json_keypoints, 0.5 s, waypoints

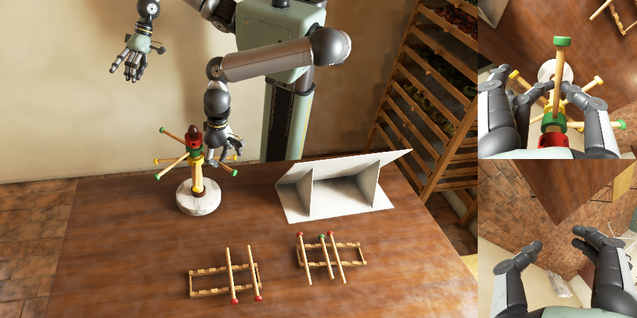R 537 -295 403, 50 0 -87, 82 31 47, 48, tips 0 -34 145, 23 32 146, 0 31 147, -23 102 129. L 587 125 264, 0 0 -100, 100 -6 0, 6, tips 0 14 145, 23 -78 145, 0 -10 147, -23 -84 143. Base. Camera 1220 646 1036, -60 -42 -68, -59 81 2
{"right": {"points": [477.7, -295.1, 507.2, 509.3, -305.5, 387.0, 564.9, -284.3, 418.8], "thumb": [0.0, -33.8, 144.5], "index": [23.0, 31.9, 146.4], "middle": [0.0, 31.4, 146.9], "ring": [-23.0, 102.2, 129.1]}, "left": {"points": [586.6, 125.1, 383.9, 600.3, 124.5, 263.9, 574.0, 126.2, 263.8], "thumb": [0.0, 13.7, 144.6], "index": [23.0, -77.9, 144.8], "middle": [0.0, -10.4, 146.6], "ring": [-23.0, -83.8, 143.3]}, "base": [0.0, 0.0, 0.000]}

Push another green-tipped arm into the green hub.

{"right": {"points": [477.7, -295.2, 507.1, 509.2, -305.7, 387.0, 565.0, -284.4, 418.8], "thumb": [0.0, -33.6, 144.5], "index": [23.0, 31.7, 147.1], "middle": [0.0, 31.8, 147.0], "ring": [-23.0, 101.4, 129.7]}, "left": {"points": [587.0, 116.2, 382.7, 596.6, 115.4, 262.6, 576.7, 116.5, 262.7], "thumb": [0.0, 3.8, 140.3], "index": [23.0, -77.7, 144.9], "middle": [0.0, 5.8, 139.4], "ring": [-23.0, -88.4, 140.1]}, "base": [0.5, -0.1, 0.000]}
